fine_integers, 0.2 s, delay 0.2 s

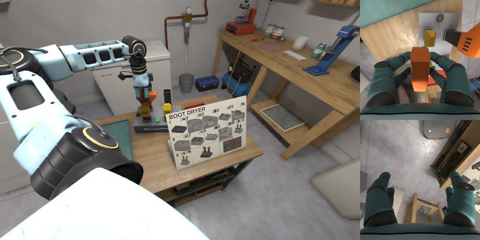R 380 -260 383, 0 0 -100, 0 100 0, 112, tips 19 -66 131, 19 66 131, -19 66 131, -19 -66 131. L 370 509 278, -1 0 -100, 72 70 -1, 30, tips 19 24 130, 19 -23 131, -19 -23 130, -19 23 131. Base. Head 42 48. Camera 110 54 673, 50 45 -74, 67 -74 0
38043,-25985,38324,-18,-31415,-20,11170,1858,-6584,13116,1857,6569,13121,-1857,6569,13121,-1857,-6569,13122,37022,50893,27802,-12192,-28917,81,2983,1866,2352,13049,1857,-2251,13074,-1857,-2296,13046,-1857,2301,13086,0,0,0,7344,8388

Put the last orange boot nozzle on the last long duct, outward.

38161,-25972,38285,-19,-31410,-18,11170,1858,-6583,13117,1857,6567,13123,-1857,6566,13123,-1857,-6567,13123,39664,51084,28037,-12195,-28919,32,1496,1866,1442,12802,1857,-836,12664,-1857,-877,12587,-1857,710,12586,14,-5,0,7337,8388
